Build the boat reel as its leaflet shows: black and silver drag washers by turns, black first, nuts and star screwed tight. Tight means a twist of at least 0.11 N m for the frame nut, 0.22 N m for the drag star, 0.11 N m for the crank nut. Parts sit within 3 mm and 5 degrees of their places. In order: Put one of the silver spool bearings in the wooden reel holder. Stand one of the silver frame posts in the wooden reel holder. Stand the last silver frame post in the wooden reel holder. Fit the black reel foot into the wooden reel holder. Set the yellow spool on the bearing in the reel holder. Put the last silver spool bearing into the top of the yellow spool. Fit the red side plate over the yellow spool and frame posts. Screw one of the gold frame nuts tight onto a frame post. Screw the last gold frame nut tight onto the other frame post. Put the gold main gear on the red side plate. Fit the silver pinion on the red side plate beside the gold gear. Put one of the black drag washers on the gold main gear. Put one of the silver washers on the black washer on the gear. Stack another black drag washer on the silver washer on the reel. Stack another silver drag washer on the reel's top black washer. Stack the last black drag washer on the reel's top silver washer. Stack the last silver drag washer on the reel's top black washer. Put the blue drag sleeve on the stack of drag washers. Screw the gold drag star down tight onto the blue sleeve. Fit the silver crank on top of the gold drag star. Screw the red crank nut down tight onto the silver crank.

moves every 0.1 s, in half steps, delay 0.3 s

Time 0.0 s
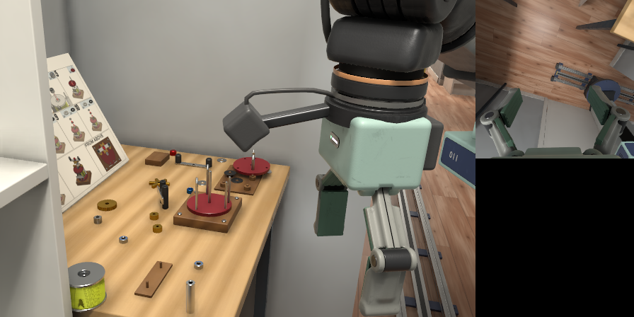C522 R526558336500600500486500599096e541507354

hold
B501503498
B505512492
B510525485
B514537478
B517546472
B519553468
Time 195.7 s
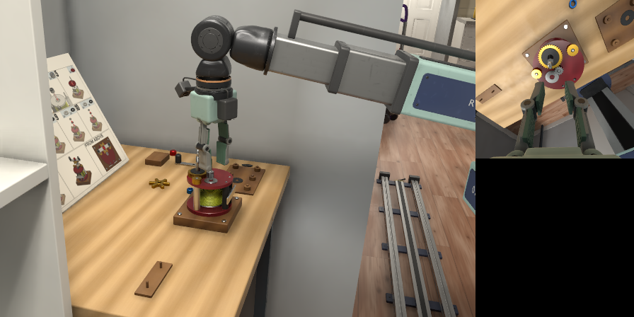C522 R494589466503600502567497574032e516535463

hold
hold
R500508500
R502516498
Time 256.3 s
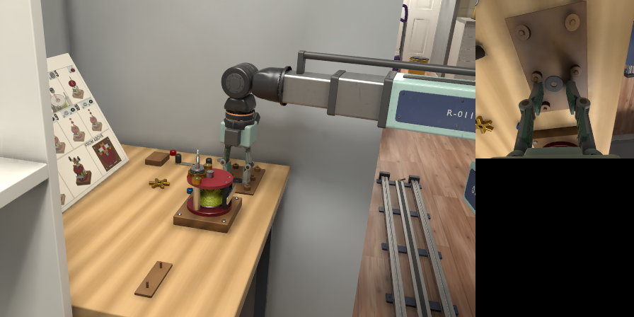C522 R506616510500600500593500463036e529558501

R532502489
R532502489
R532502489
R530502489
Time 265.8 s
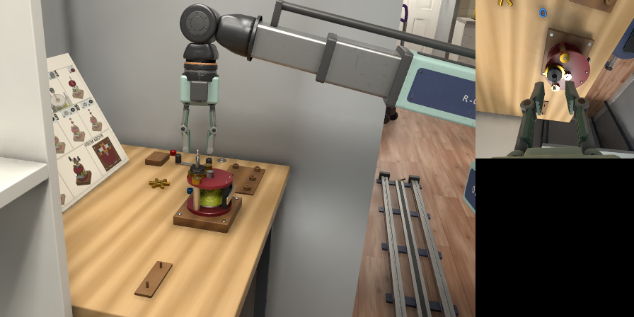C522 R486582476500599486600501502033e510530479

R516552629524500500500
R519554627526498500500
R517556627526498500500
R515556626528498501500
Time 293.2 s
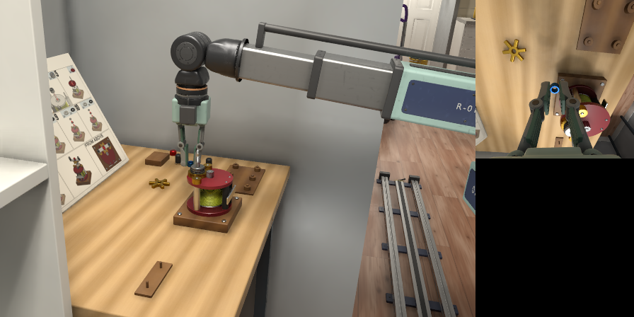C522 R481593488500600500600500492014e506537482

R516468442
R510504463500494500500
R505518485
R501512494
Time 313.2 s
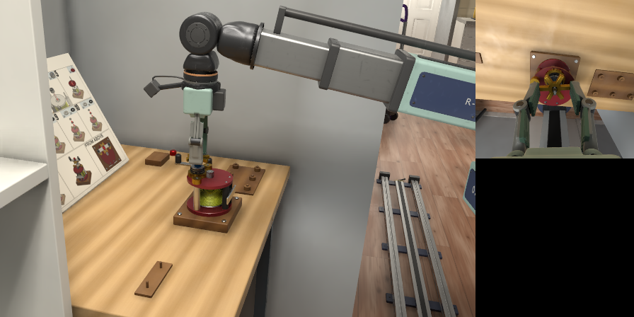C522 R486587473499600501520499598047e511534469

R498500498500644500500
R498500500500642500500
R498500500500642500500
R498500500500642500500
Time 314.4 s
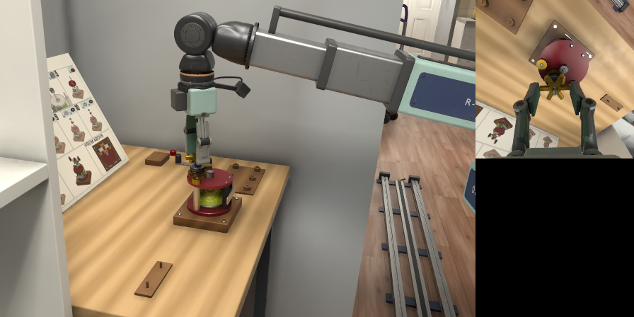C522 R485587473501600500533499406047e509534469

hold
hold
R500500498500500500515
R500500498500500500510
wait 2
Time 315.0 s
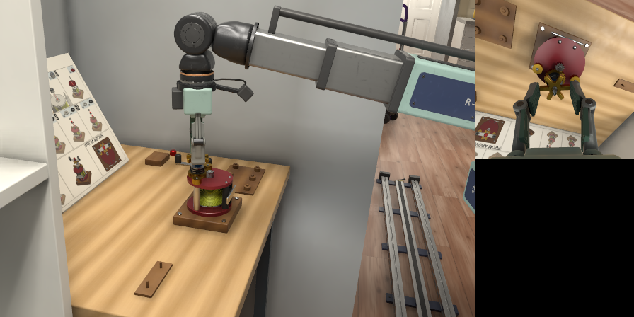C522 R485587473501600500513499401047e509534470

R500500500500492500500
R500500500500452500500
R500500500500406500500
R500500500500374500500
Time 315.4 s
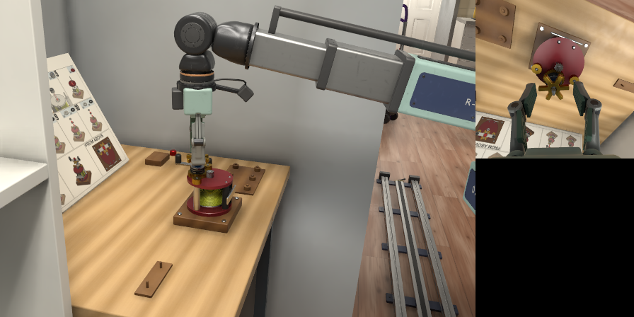C522 R485587472501600500514499401057e509534469

R500502500500362500500
R500502500500358500500
R502502500500358500500
R502500500500358500500
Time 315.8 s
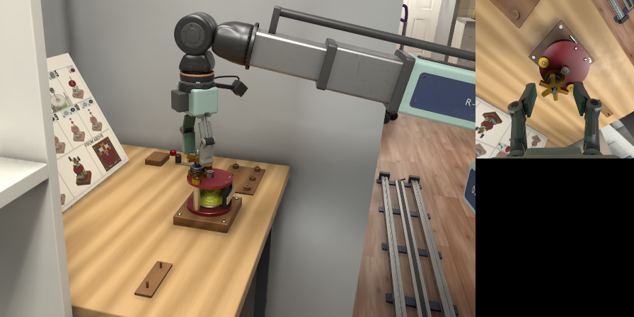C522 R485587472501600500572499430057e509534469

R502498500500358500500
R500498500500356500500
R500498500500356500500
R500500500500358500500
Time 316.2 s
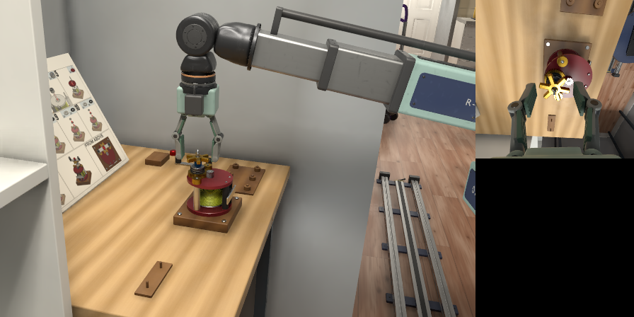C522 R486587472501600501600499499057e510534469

R500500500500358500500
R500500502500358500500
R500500502500358500500
R500500502500358500500
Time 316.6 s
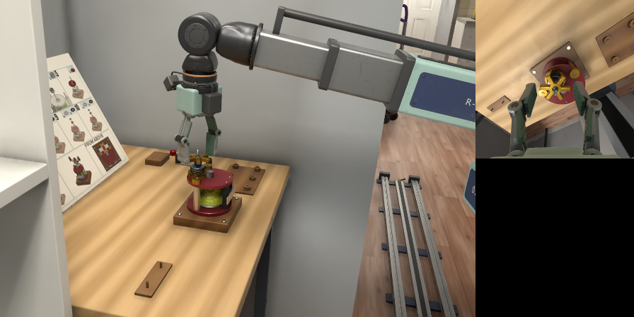C522 R486587472499600501565499576057e510534469

R500500502500358500500
R500500502500356500500
R500500502500356500500
R500500500500358500500
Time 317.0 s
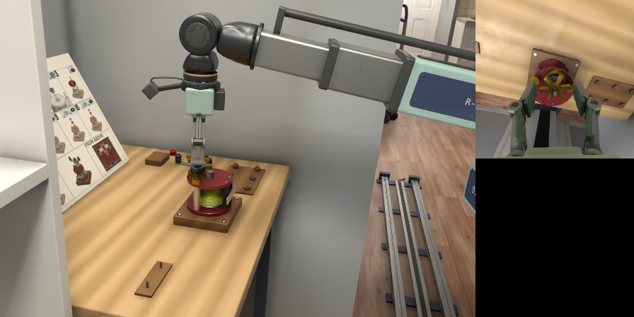C522 R486587473499600500473500596057e511534470

R498500500500358500500
R498500500500358500500
R498500500500358500500
R500500500500358500500
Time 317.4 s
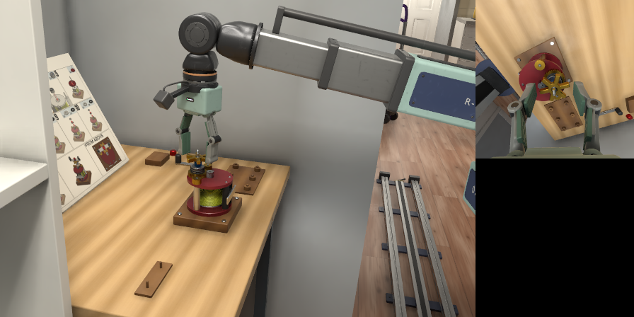C522 R485587474499600499409500541057e510534471

R500500500500366500500
R500500500500406500500
R500500500500452500484
hold
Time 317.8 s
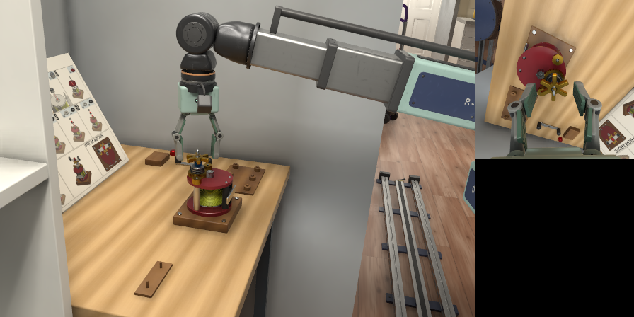C522 R485587473500600499406500467057e509534471

hold
hold
R498502500500508500500
R498502500500548500493
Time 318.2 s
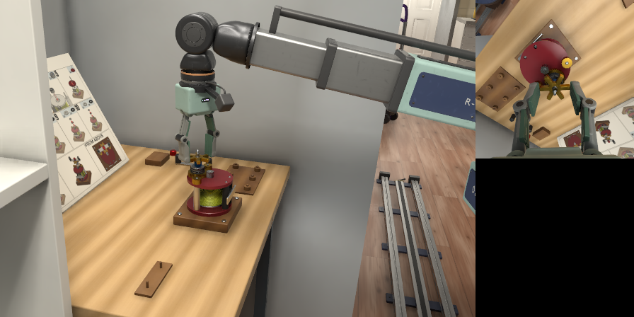C522 R485587473501600499420500440047e509534471

R500502500500594500504
R500502500500628500500
R500502498500640500500
R500502498500642500500
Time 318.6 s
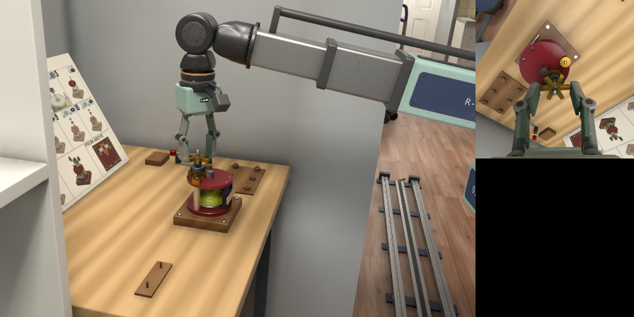C522 R485587474501600499412500453047e509534471

R498502498500642500500
R498502498500642500500
R498502498500644500500
R498502498500644500500
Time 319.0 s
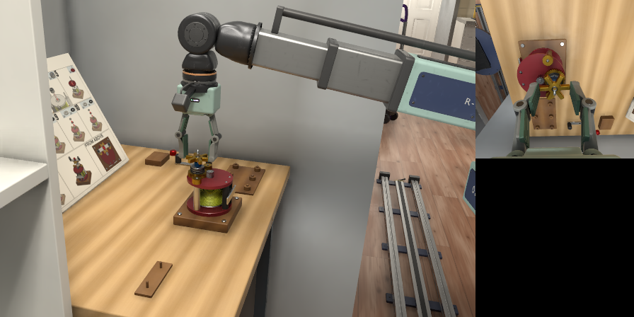C522 R485587474499600499406500534047e510534471

R498502498500644500500
R498502498500642500500
R498502498500642500500
R498502498500642500500
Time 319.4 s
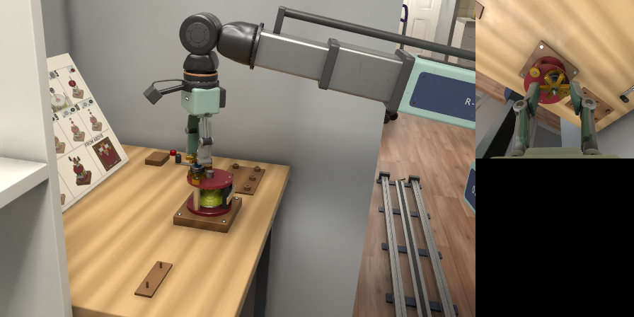C522 R486587473499600500466500594047e511534470

R498502498500642500500
R498502498500642500500
R498502498500644500500
R498502498500644500500
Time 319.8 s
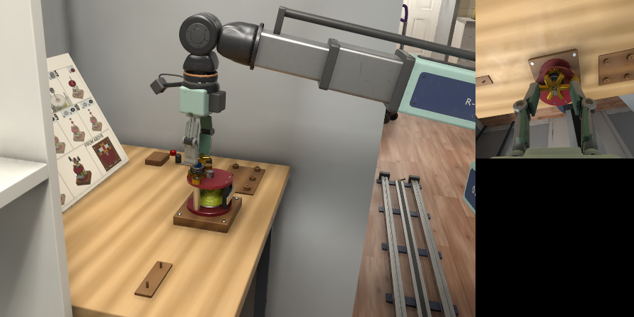C522 R486587473499600501550500587047e511534469

R498500500500642500500
R498500500500642500500
R498500500500642500500
R498500500500644500500
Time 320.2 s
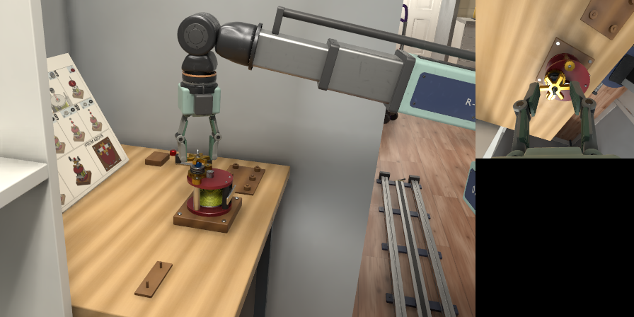C522 R486587472500600501599500517047e510534469

R498500500500644500500
R498500500500642500500
R500500500500634500500
R500500500500594500500
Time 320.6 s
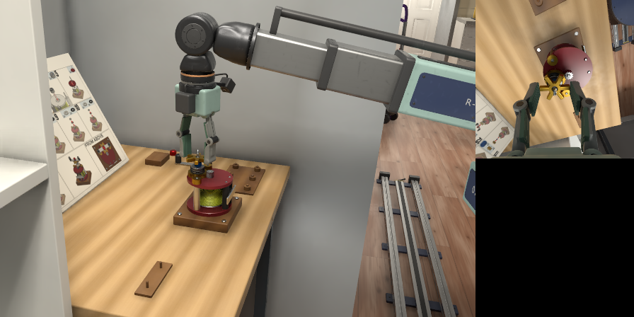C522 R485587472501600501577500436047e509534469

R500500500500548500515
R500500500500516500510
hold
hold
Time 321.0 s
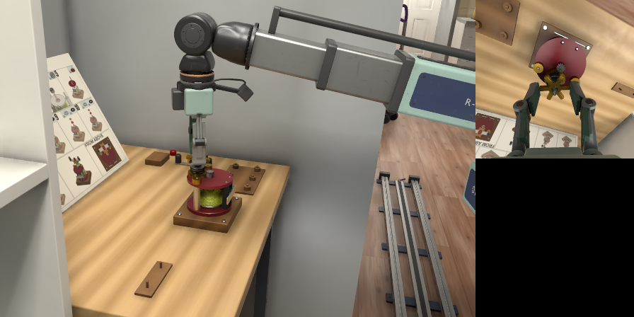C522 R485587473501600500516500401047e509534470

R500500500500492500500
R500500500500452500500
R500500498500408500500
R500502498500378500500
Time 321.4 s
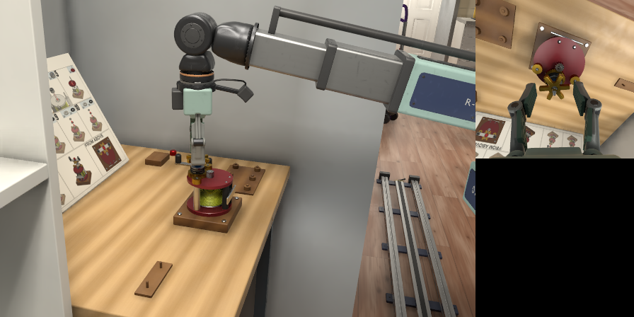C522 R485587473501600500512500401057e509534470

R500502498500366500500
R500500500500364500500
R502500500500364500500
R502500500500364500500
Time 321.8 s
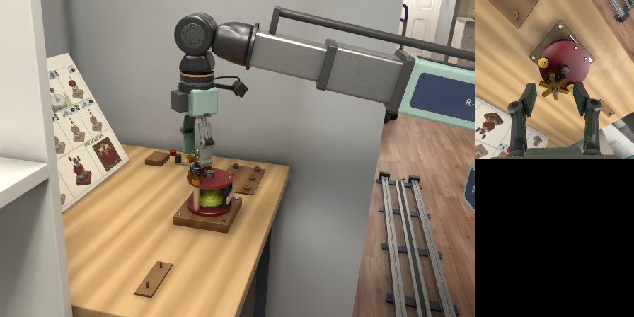C522 R485587472501600500562500422057e509534469

R502500500500364500500
R500500500500362500500
R502500500500362500500
R502500502500364500500
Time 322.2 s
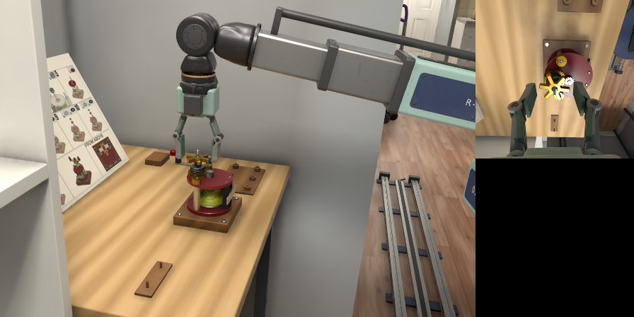C522 R486587472500600501600500493057e510534469

R502500502500364500500
R500500502500364500500
R500500500500362500500
R500498500500362500500
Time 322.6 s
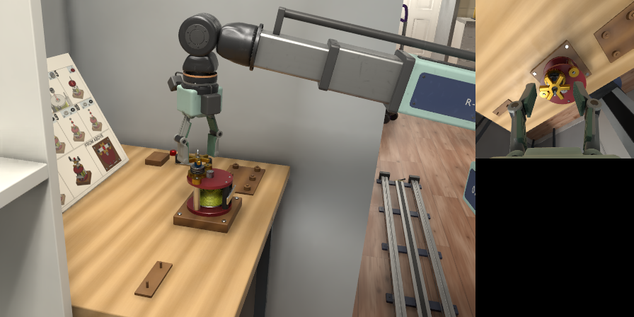C522 R486587473499600501572500570057e511534469

R500498500500364500500
R500498500500364500500
R500500500500364500500
R500500500500362500500
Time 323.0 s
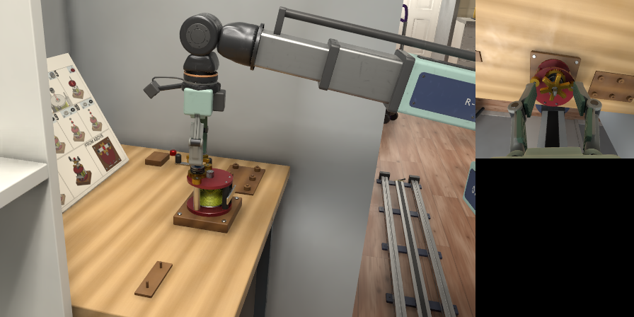C522 R486587473499600500496500600057e511534470

R500502502500370500500
R498502502500410500500
R498502500500454500500
R500500500
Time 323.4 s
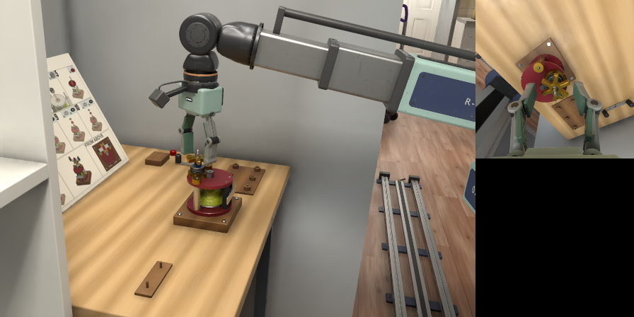C522 R486587473499600499423500564057e511534470

hold
hold
hold
R498498500500500500484
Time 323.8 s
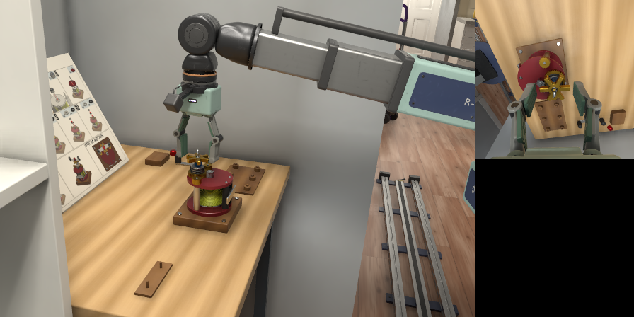C522 R485587474499600499408500538057e510534471

hold
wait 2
R500500500500508500500
R500500500500548500493
R500500500502592500504
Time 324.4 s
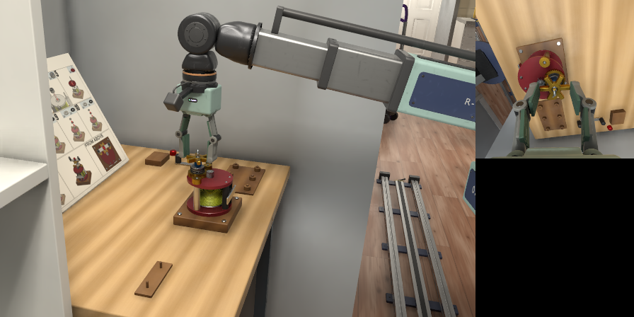C522 R485587474500600499408500538047e510534471

R500502500502622500500
R500502500500632500500
R500502498500636502500
R500502498500638500500
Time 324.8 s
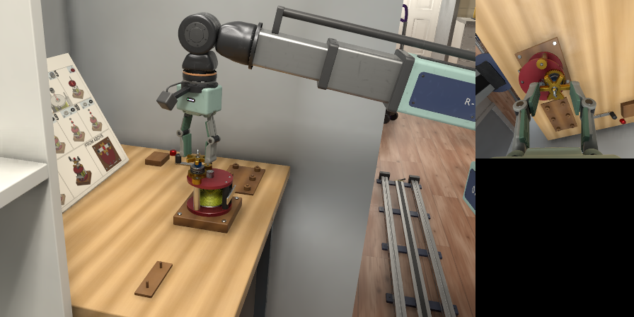C522 R486587473499600499420500560047e510534470

R500502498500638500500
R500502498500636500500
R500502498500636500500
R500502498500636500500
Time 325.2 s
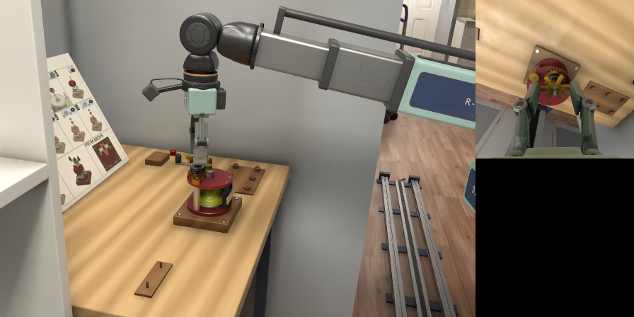C522 R486587473499600500489500599047e511534470

R500502498500638500500
R498504498500638500500
R498504498500638500500
R498504498500636500500
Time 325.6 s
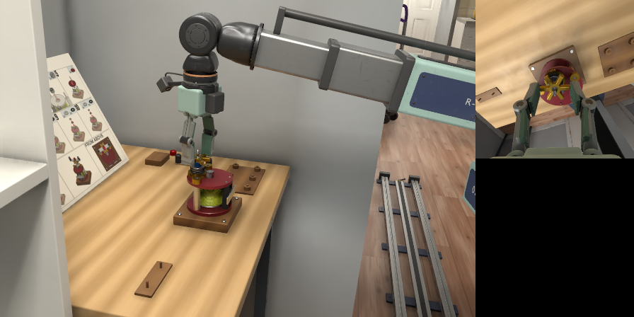C522 R486587473499600501566500575047e511534469

R498504500500636500500
R498504500500636500500
R498504500500638500500
R498504500500638500500
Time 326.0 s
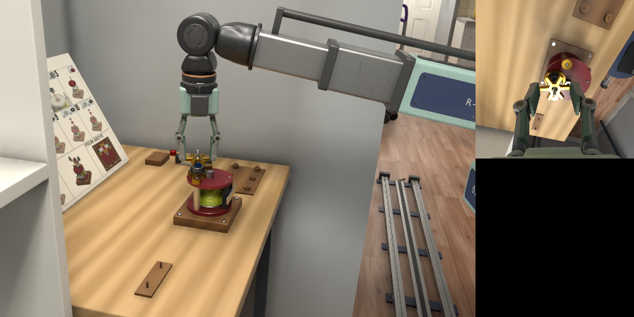C522 R486587472500600502600500500047e510534469

R498502500500638502500
R498502500500630502500
R498502500500590502500
R498502500500546500514
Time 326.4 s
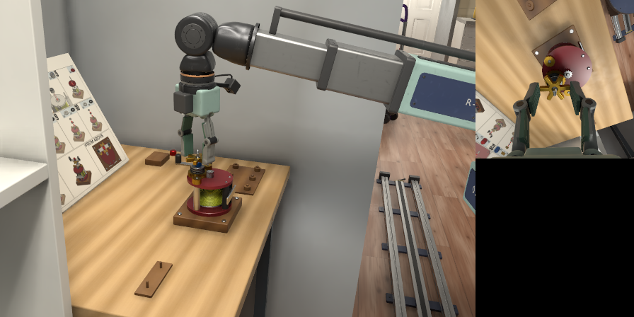C522 R485587472501600501567500426047e509534469

R498502500500514500510
hold
hold
hold
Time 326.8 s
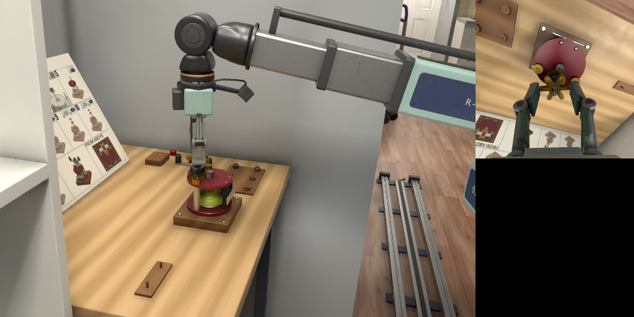C522 R485587473501600500514500401047e509534470

hold
R500500500500492500500
R500500498500454500500
R500500498500410500500
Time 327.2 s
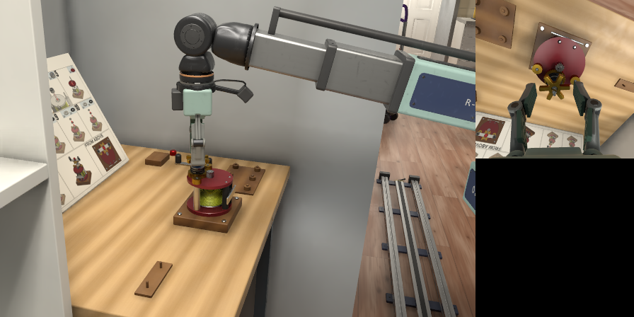C522 R485587473501600500512500401057e508534469

R500500498500378500500
R502500500500366500500
R502500500500364500500
R502500500500362500500
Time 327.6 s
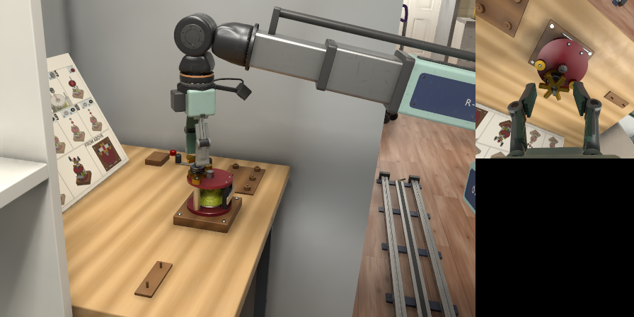C522 R485587472501600500545500411057e509534469

R500500500500362500500
R500502500500364500500
R500502500500364500500
R502502500500364500500
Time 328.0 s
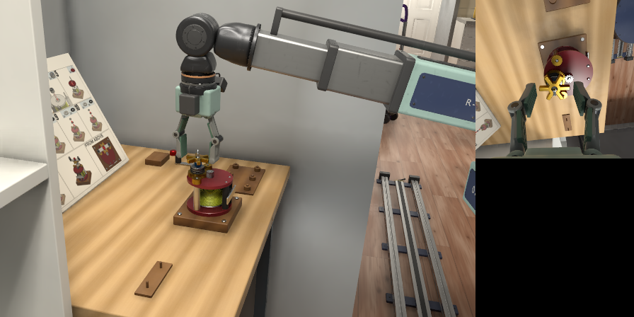C522 R485587472500600501596500473057e509534469

R500500502500362500500
R500500502500364500500
R500500502500364500500
R502500500500364500500
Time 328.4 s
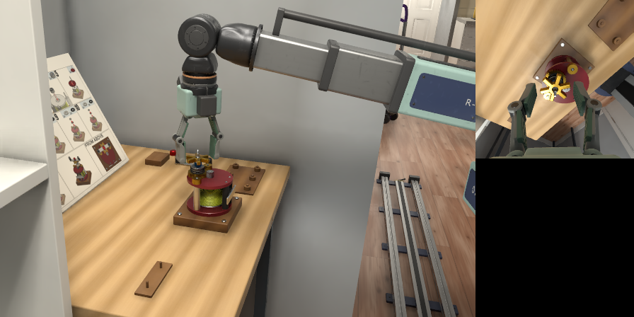C522 R486588472499600501585500553057e510535469

R502498500500362500500
R500498500500362500500
R500500502500364500500
R500500502502364500500
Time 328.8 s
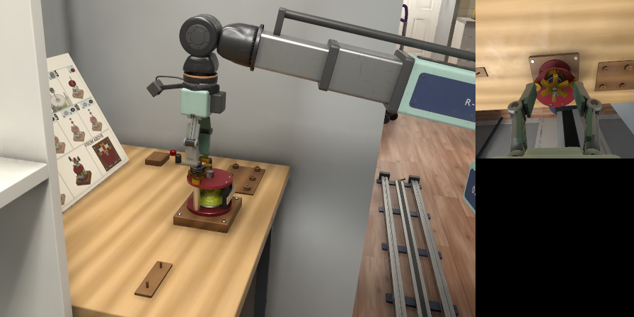C522 R486588473499600500517500599057e511535470

R500500502502364500500
R498500500500370500500
R498500500500410500500
R498500500500454500484
